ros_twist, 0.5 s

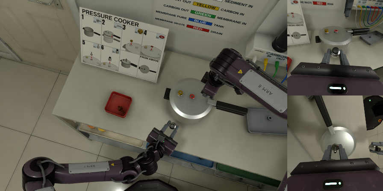R 574 -255 1048, 0 0 -100, -80 60 0, 23. L 458 -104 976, 70 -58 -43, -64 -77 1, 28. Camera 259 37 1912, 35 -3 -94, -8 -100 0

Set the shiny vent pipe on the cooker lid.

right_twist: {linear: {x: 0.025, y: 0.080, z: -0.038}, angular: {x: 0.00, y: -0.01, z: 1.11}}
right_gripper: {position: 0.000}
left_twist: {linear: {x: 0.000, y: 0.001, z: 0.000}, angular: {x: 0.00, y: 0.00, z: 0.00}}
left_gripper: {position: 0.020}
